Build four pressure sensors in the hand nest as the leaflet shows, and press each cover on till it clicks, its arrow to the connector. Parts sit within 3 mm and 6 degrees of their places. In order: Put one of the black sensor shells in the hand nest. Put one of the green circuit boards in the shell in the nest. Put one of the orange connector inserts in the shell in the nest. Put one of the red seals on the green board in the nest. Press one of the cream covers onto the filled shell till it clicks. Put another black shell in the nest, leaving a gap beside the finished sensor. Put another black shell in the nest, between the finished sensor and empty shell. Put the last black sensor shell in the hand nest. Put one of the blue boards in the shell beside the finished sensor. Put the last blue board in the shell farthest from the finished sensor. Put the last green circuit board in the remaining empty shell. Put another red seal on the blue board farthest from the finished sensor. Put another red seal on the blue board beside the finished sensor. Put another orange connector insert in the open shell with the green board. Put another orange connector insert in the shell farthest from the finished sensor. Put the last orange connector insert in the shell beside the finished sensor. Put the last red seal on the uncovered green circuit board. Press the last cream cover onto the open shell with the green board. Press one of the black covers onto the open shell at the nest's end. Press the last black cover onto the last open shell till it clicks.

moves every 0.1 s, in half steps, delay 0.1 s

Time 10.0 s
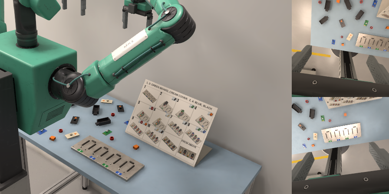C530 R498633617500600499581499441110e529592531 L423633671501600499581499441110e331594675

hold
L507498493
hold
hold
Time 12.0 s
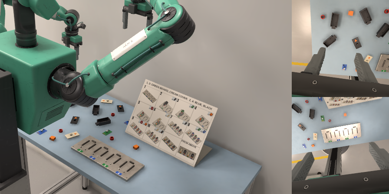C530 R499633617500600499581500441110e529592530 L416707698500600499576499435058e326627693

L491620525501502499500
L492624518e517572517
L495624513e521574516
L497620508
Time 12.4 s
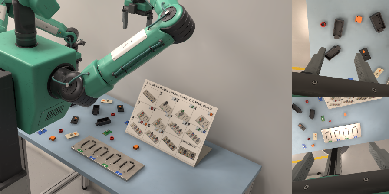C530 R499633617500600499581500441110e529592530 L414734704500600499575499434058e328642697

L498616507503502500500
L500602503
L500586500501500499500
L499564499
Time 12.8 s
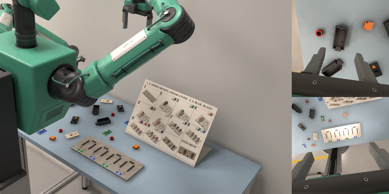C530 R499633617500600499581500441110e529593530 L413761706500600500575500434058e336657700

L499544499e508542500
L500524497e499532499
hold
hold
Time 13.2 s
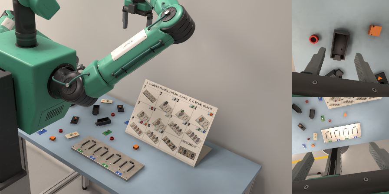C530 R499633617500600499581500441110e529592530 L413770706500600500575500434058e336662700

hold
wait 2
L500496497
hold
L500496497
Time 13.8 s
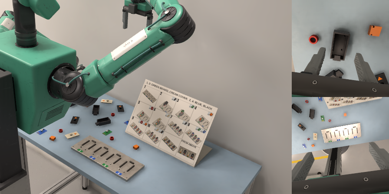C530 R499633617500600499581500441110e529592530 L413770706500600500575500434058e336663699

hold
hold
L499518501
L497536503
L497542503500498500500
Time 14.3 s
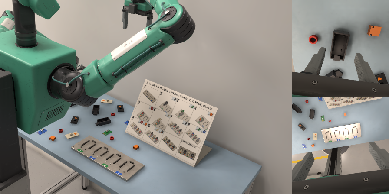C530 R499633617500600499581500441110e529592530 L413772706500600500575500434058e337665700

L499536501
L500526497500500500500
L499516496500500500460
L497506497500500500460
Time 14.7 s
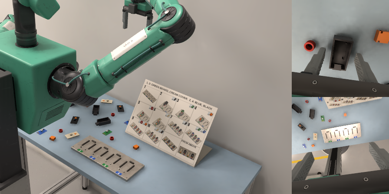C530 R499633617500600499581500441110e529592530 L413779707500600500576500435058e339668699

L499500499500500500460
L499498499500500500464
L500494497
L500468494
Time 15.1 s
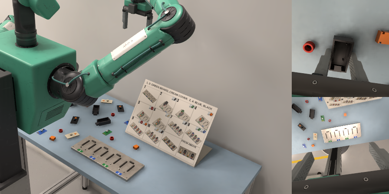C530 R499633617500600499581500441110e529592530 L413780707500600500576500435035e339668699

L503440489
L514420462
L526420429500498500500e508462503
L538442398e531470506
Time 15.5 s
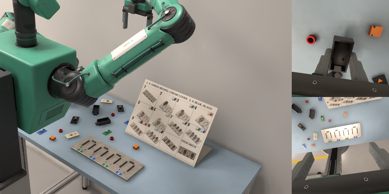C530 R499633617500600499581500441110e529592530 L414770704500600500576500435035e336663699

L546476380500498500500
L547494370499496501500
L551496368
L547500370500498500500
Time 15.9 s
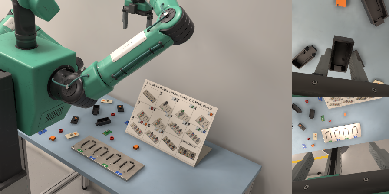C530 R499633617500600499581500441110e529593530 L424762680500600500577500436035e346660701

L546498368500498500500
L546498368500496500500
L547498370e612528479
L549500371499498499500e615528470
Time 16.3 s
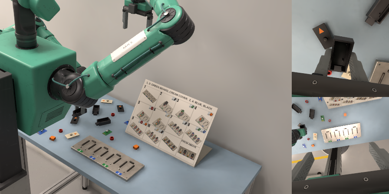C530 R499633617500600499581500441110e529593530 L434762652499600500578501438035e366666700

L547500370499498499500e614532463
L544500372499496499500e610542453
L544500375
L538516392500498500500
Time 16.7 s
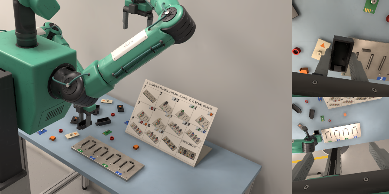C530 R499633617500600499581500441110e529592530 L444762625500600500580500440035e390673692

L529530417
L515540452
L503540480
L497526497
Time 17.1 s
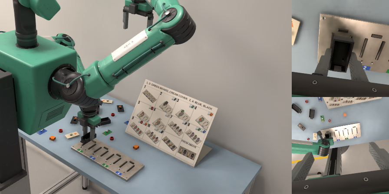C530 R500633617500600499581500441110e529592530 L451769606499600500580501441035e406684681

hold
hold
hold
hold
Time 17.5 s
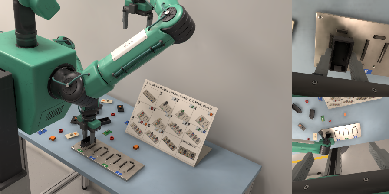C530 R499633617500600499581500441110e529592530 L451772606499600500580500441035e406684681

hold
L496500501
L494500503
hold
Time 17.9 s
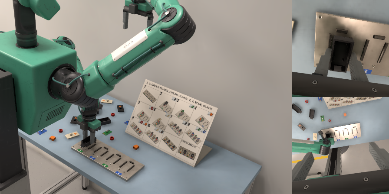C530 R499633617500600499581500441110e529592530 L451772606499600500580500440035e406684681

hold
hold
L496502501499498499500
L496504504
L494508503499498499500
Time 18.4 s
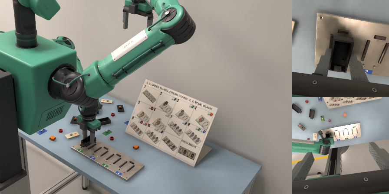C530 R499633617500600499581500441110e529593530 L451772607500600499581500441035e405685681

L497508500
L497510500
L499510499
L499510499
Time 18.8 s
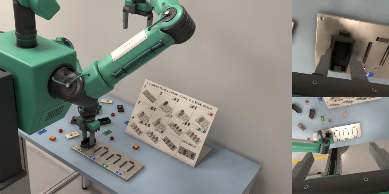C530 R499633617500600499581500441110e529592530 L450774607500600499581499442035e404686681

L497508500
L497506500
hold
hold
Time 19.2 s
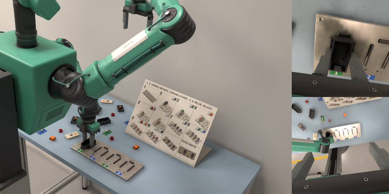C530 R499633617500600499581500441110e529592530 L450776607500600499581499442035e404687681

hold
L497500500500500500510
L497500500500500500508
hold
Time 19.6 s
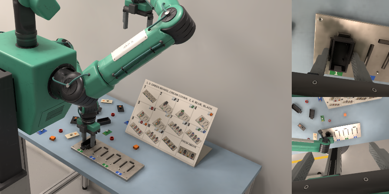C530 R499633617500600499581500441110e529592530 L450777607500600499581499442044e404687681

hold
L497484500
L496458501
L491444525500490500500
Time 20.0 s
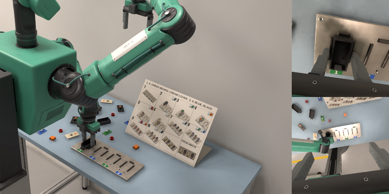C530 R499633617500600499581500441110e529593530 L450774607500600499581499442043e404687681

L483446566501476499500
L475464601500464500500
L470482619500458500500
L470496625500456500491
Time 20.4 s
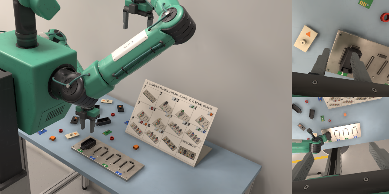C530 R499633617500600499581500441110e529592530 L446765626500600499593499462043e388678692

L470498625500456500500
L470500628500456500500
L471500624500456500500e410478522
L470500625503456500500
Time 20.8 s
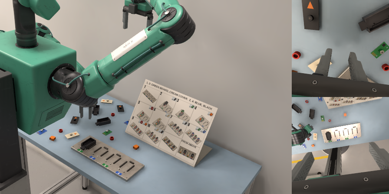C530 R499633617500600499581500441110e529593530 L441765650501600499600499490034e371675698

L470498625503456500500
L470498625500456500500
L470498628500454500500
L473500625501456501500
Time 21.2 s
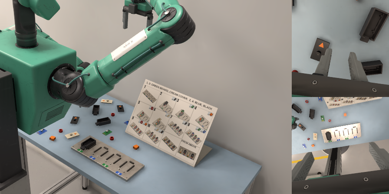C530 R499633617500600499581500441110e529593530 L435765678501600499597499523034e354671700

L471500624501456501500
L471498624500456500500
L471498627501456499500e483496500
L471498627503456500500
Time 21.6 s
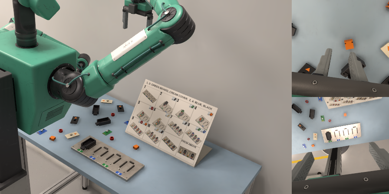C530 R499633617500600499581500441110e529593530 L429765705500600499585500553034e345671700

L473498622503456500500
L473502611501460501500
L478508593500466500500
L486518566501476499500
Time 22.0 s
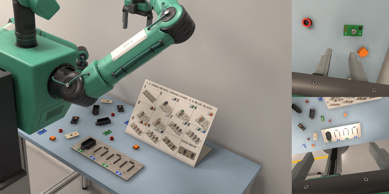C530 R499633617500600499581500441110e529592530 L423766732500600499562501578034e344672700

L492528541503486500500
L495526515501494501500
L498512504
hold
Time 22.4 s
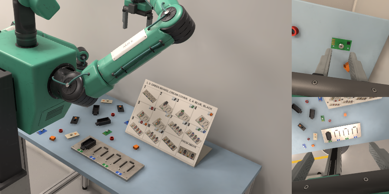C530 R499633617500600499581500441110e529592530 L422771738500600499557501582034e347675699

hold
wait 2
L500498497
L502496496
hold
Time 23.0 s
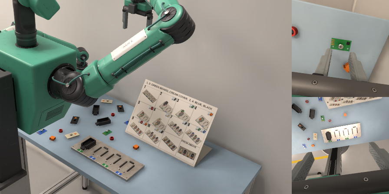C530 R499633617500600499581500441110e529592530 L422771738500600500557500582034e347675699

hold
L500498497
hold
L499502499
L494516500500498500500
L493532501500496500500
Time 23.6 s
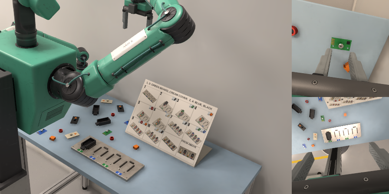C530 R499633617500600499581500441110e529592530 L422772738500600500557500582034e347675699

L494538503
L497532500
L499522499
L500514497501500499466
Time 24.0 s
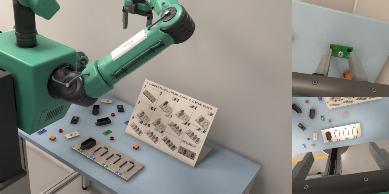C530 R499633617500600499581500441110e529592530 L421779738500600499555501583034e349679698

hold
hold
hold
L499494499
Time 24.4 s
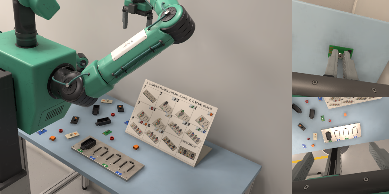C530 R499633617500600499581500441110e529592530 L421781738500600500555500583010e349680698

L499470496
L500442489
L508420462e480454508
L515418431499500499500e476454506
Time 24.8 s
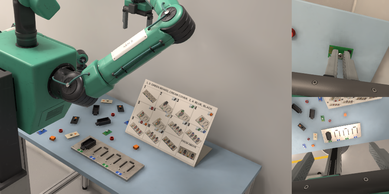C530 R499633617500600499581500441110e529592530 L421773737501600500555500583010e347677699

L524442400e482468504
L527474378497502497500e490488501
L530492366496502496500e500498500
L530498366e511504500
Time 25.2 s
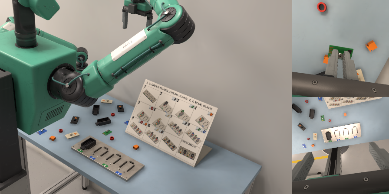C530 R499633617500600499581500441110e529593530 L426763715502600499556499583010e341670700

L530500364494502497500e523510501
L530500366496502496500e531512501
L530498364e537514501
L530498364497500497500e547518500
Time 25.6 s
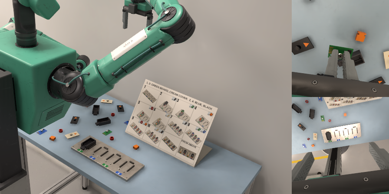C530 R499633617500600499581500441110e529592530 L434763684505600497557500582010e347671700

L530498366496502496500e555520497
L529498368496502496500e560522496
L529498365
L530498366497502497500
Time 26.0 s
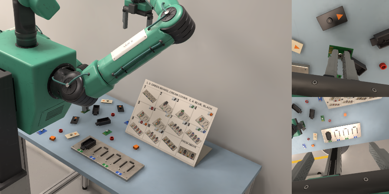C530 R499633617500600499581500441110e529592530 L439763659507600495557500582010e355674699

L532498368497502494500
L529500368497502494500
L527498369e594536468
L527500372497502497500e594536463
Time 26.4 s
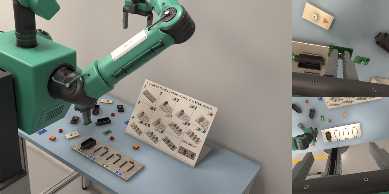C530 R499633617500600499581500441110e529592530 L447763627510599493558500581010e378684694

L524508389496502496500e577542460
L519518410e560542462
L510528446e535534473
L502534479e512526483
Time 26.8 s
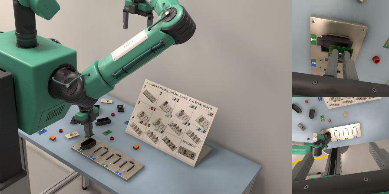C530 R499633617500600499581500441110e529592530 L452767608511599492559500581010e391692686

L497524497e497516494
L497508500e497504500
hold
hold
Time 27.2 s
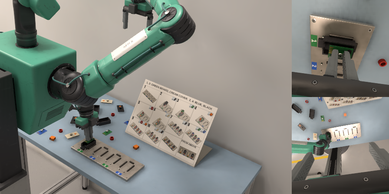C530 R499633617500600499581500441110e529592530 L452770608512599491559500581010e391694685

hold
hold
hold
L494500500
hold
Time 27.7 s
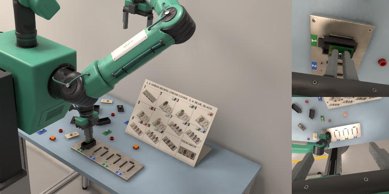C530 R499633617500600499581500441110e529592530 L452770608512599491559500581010e391694685

hold
hold
L499502499500498500500
L499508499499496499500
L496510501
